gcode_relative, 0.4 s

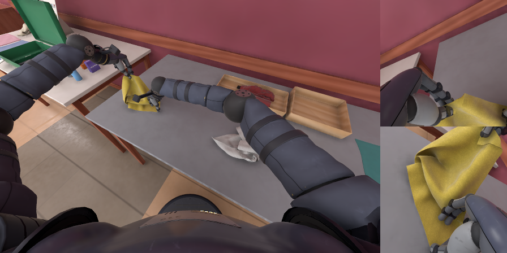R 622 191 15, 1 1 -100, 81 58 1, 41, tips 15 19 124, 23 75 125, 6 75 125, -10 40 66, -21 39 60. L 702 301 159, 11 -15 -98, -98 15 -14, 0, tips 15 -37 126, 24 -50 125, 8 -52 127, -10 -43 56, -22 -42 51. Base. Head 0 54. Camera 123 0 524, 58 0 -81, 0 -100 0

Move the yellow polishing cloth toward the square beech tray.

T1 G91 G1 X1.2 Y0.9 Z-0.3 A0.0 B0.0 C0.0 S28.1
T1 M100 (thumb) -0.1 7.4 0.0
T1 M100 (index) 0.0 -5.5 0.0
T1 M100 (middle) 0.0 -7.4 -0.5
T2 G91 G1 X0.0 Y0.0 Z0.0 A0.0 B0.0 C0.0 S0.1
